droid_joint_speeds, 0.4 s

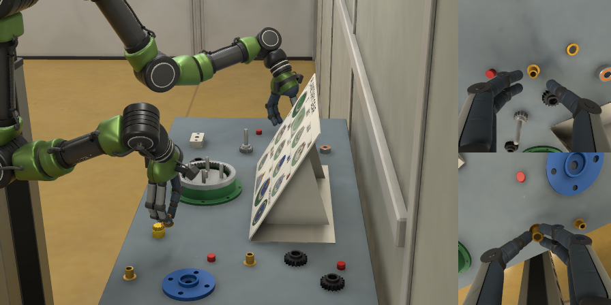R joints 8 -15 129 40 -101 114, 373 -190 101, 1 0 -100, -34 -94 0, 8, tips 0 -11 145, 12 15 147, -12 14 146. L joints 37 22 79 38 -87 111, 555 491 60, 0 0 -100, 82 -57 0, 36, tips 0 27 146, 12 -26 147, -12 -26 147. Torso joints 668. Base. Camera 748 -1570 852, -16 91 -39, 99 16 -2

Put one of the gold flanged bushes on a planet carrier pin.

[-0.49, 0.07, 0.02, -0.12, 0.13, 0.31, 1.00, 0.000, 0.000, 0.000, 0.000, 0.000, 0.000, 0.000, -0.003, -0.002, 0.00, 0.00, 0.00, 0.00, 0.00, 0.00, 0.72, 0.000, 0.000, 0.000, 0.000, 0.000, 0.000, 0.000, 0.000, 0.000, 0.000, 0.000, 0.000, 0.000]
